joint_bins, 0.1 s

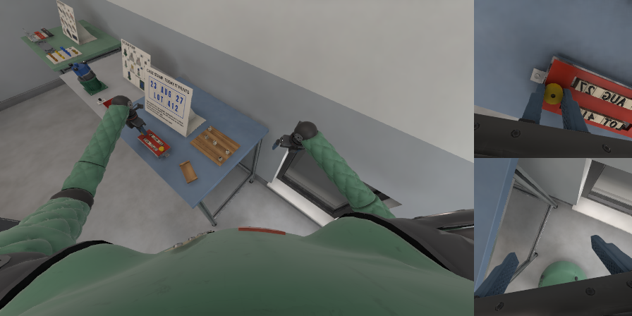R joints 0 39 -14 126 35 -92 44, 583 -309 107, 28 8 -96, -18 -98 -13, 110. L joints 31 37 -23 75 42 -95 151, 833 505 51, 0 0 -100, -61 -80 0, 25. Torso joints 914. Base. Camera 129 -6 798, 52 -5 -85, -10 -99 0

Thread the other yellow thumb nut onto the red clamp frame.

128 128 128 128 128 128 128 255 130 132 121 128 133 131 88 38 128 128 128 128
